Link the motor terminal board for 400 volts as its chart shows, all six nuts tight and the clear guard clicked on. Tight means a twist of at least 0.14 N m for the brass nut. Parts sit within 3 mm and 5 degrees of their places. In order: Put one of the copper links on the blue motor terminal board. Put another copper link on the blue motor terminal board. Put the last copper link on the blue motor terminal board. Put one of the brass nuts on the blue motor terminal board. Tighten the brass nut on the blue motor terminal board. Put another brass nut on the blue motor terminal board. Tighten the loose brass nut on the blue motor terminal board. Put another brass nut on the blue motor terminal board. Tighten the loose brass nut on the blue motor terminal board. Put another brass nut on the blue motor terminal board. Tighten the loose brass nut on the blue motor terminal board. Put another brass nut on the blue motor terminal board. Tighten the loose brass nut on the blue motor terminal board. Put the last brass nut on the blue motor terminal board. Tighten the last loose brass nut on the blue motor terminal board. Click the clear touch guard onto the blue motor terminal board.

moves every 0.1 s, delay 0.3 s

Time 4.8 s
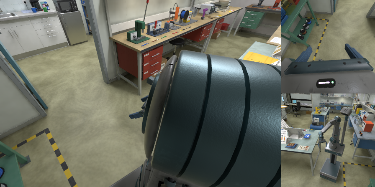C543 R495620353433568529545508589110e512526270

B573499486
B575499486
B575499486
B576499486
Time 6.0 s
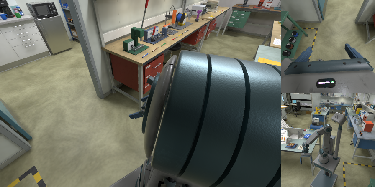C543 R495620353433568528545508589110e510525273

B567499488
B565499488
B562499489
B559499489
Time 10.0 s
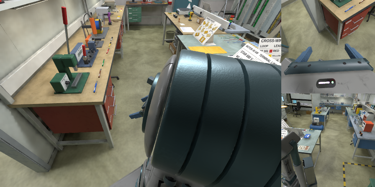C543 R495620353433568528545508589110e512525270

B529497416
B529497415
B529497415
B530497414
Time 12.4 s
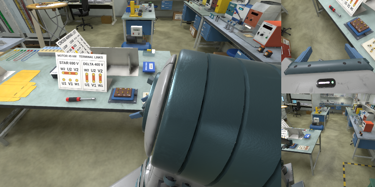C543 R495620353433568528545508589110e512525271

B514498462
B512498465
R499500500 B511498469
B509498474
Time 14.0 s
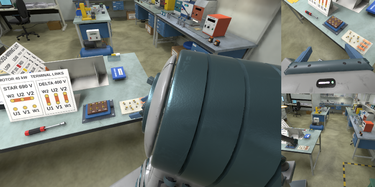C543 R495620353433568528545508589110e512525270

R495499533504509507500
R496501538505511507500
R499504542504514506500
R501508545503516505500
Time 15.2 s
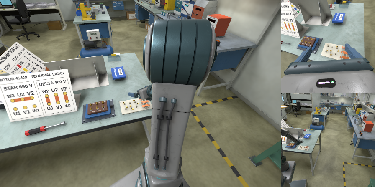C543 R497631395450555567583508555110e513528304

R511521511497511495500e485508517
R509516507498509496500
R506511504498506497500
R504506502
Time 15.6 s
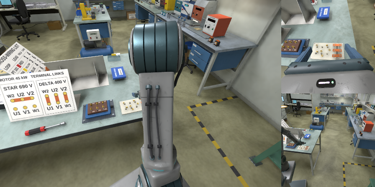C543 R503642404471561573594503535110e506532316

hold
R500500500500501500500
hold
hold
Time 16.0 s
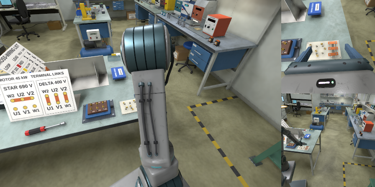C543 R506648406480565574596500526110e502534320

R501506502501499500460
R502515505
R504527509501499500500
R505536512501498500500
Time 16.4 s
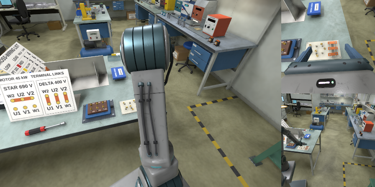C543 R506648406480565574597500526110e502534321

R506542513502497500500
R506543513502497500500
R505538510502498501500
R503531506502498501500
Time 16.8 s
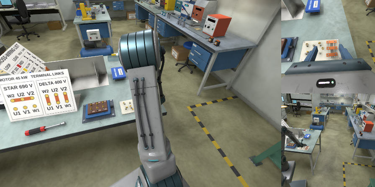C543 R508658409479564574596500527070e499541333

R501521503502498500500
R500513501
R500506500
hold
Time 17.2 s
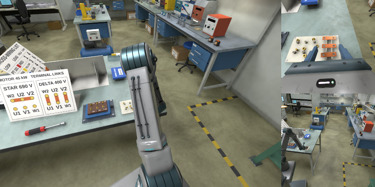C543 R510674414476561575595500531070e497556350

hold
hold
R500502499
R499504498499500500500
R498508497
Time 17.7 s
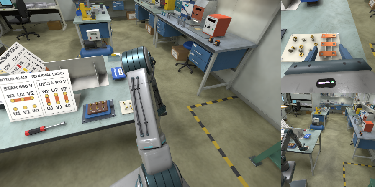C543 R510678414475561576595499532070e496560353

R498510497
R499510498
R499506500
R500504500
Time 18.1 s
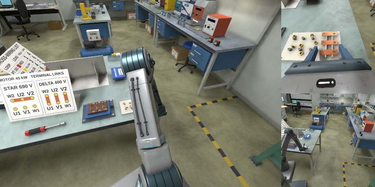C543 R509680413475561575595499532070e496561354

hold
R500504500499500499460
R500504500499500499460
R500504500499500499460
R500504501499500499490
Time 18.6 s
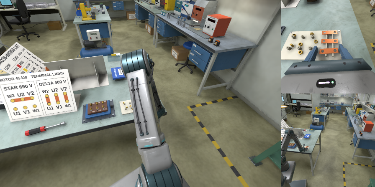C543 R509681413475560576595500532070e496563356

R500504501499500499490
R500504501499501499490
hold
hold
hold
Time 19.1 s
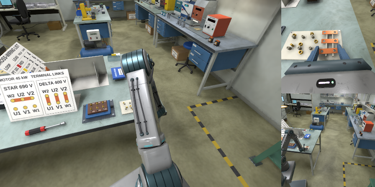C543 R509681413475561575595500532059e496563356

hold
R500501501
R499497501499499499500
R495489500500497499500
R488481499500493500500
R475478498500485500500
R462478498500477500500
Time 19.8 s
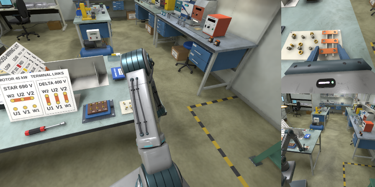C543 R509681413475562574594499533059e496561354

R452478497500472500500
R447478496500469500500
R445480495500468500500
R445482495500467500500
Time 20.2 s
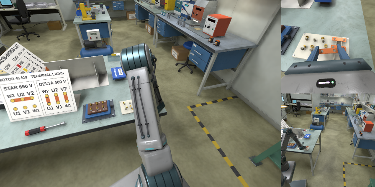C543 R498673413460562568586499551059e497555349

R444488495500467500500e488506503
R444495496500468500500
R442500496499468500500
R444502495500468500500
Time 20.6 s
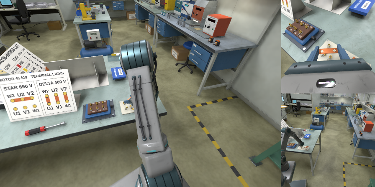C543 R472663411431561539549499587059e495552346

R450504495500469500500
R458506496500472500500
R474506498500479500500
R487505498500487500500
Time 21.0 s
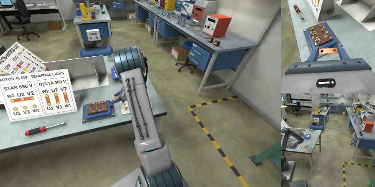C543 R448663410421562502503499600059e487562352

R496502499500494500500
hold
hold
hold
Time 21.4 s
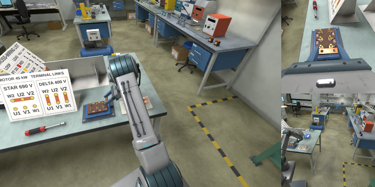C543 R438666409423562481476500597059e484568356

hold
R497501498
R494501496
R491502494
R489503493
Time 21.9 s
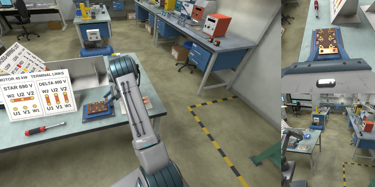C543 R438666409424562480475500597059e483569356

R489503492
R491503493501499500500
R495504496
R498506499
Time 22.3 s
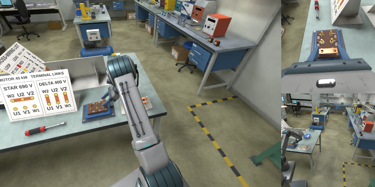C543 R434667406424562480475500597059e482569355

R499508500e496506502
R500508501e496506502
R500507500
R500505500
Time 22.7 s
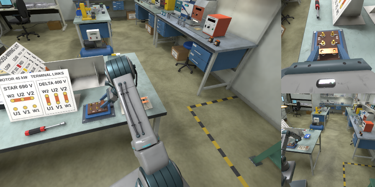C543 R432669405424562480474499597059e481569355

R500503500
R500501500
hold
hold
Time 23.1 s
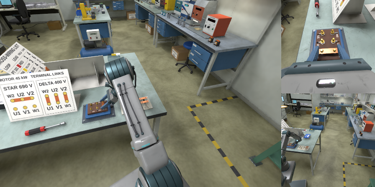C543 R432672405424562480474499597059e480571356

R500500500500500501515
R500500500500500500511
hold
hold
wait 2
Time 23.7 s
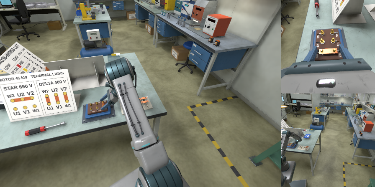C543 R432672405424562480474499597070e479571356

R500497500
R501494500500501501500
R504489501500503501500
R510486502500505500500
R522487505500512500500
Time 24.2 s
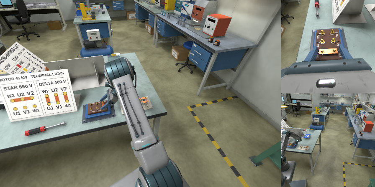C543 R432671405424562480474499597070e480571356

R534490508499519500500
R545492511499525500500
R551494513500528501500e520479490
R553496513500529501500
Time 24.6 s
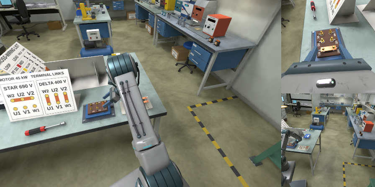C543 R439666407422561491488499599070e483565353

R553498513499529500500
R553501513499529500500
R553504513500530500500
R553509513500530501500
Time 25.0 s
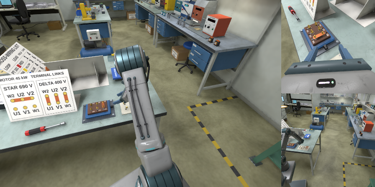C543 R460664411424561523529500596070e492557349

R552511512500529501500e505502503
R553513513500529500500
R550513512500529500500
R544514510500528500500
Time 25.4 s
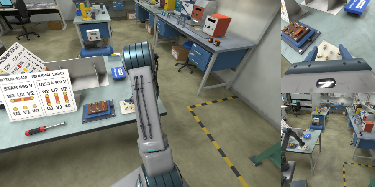C543 R484666416441561553567501574070e498553347

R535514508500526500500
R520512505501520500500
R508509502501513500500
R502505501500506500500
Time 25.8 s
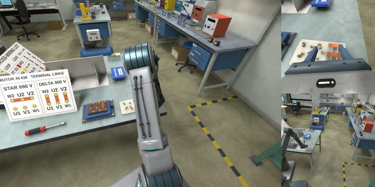C543 R506673421471561574593501536070e498556351

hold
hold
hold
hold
